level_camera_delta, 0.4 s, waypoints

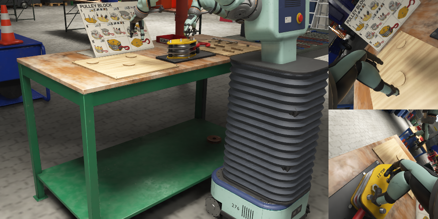R 137 286 1833, 4 100 2, -66 4 -75, 22, tips 14 15 90, 13 63 92, 6 36 62. L -123 253 1618, 0 100 1, 67 0 -75, 48, tips 13 2 105, 12 -81 106, 5 -37 62. Base. Camera 1248, 0 35 94, 100 -1 0

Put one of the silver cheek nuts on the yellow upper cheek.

R506500507498501502496t500503500i501497499m500500500 L500500500500500500499t500500500i500500500m500500500 B500500500
